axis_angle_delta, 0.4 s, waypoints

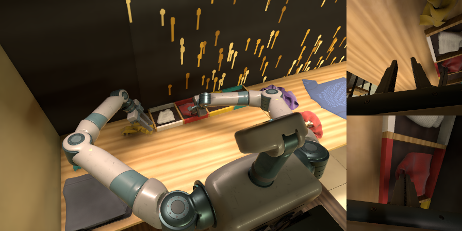R 775 -174 41, 51 -2 -86, 86 -3 51, 2. L 658 162 170, -17 -47 -86, 94 -34 0, 35. Base. Camera -118 326 1097, 63 -25 -73, -37 -93 -1

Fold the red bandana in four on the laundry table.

right position: 2.3 0.1 7.2; rotation: 0.10 0.99 -0.08 6.2; gripper: 0.0
left position: -0.7 0.7 0.6; rotation: -0.71 0.24 0.67 6.6
base: 0.0 0.0 0.0
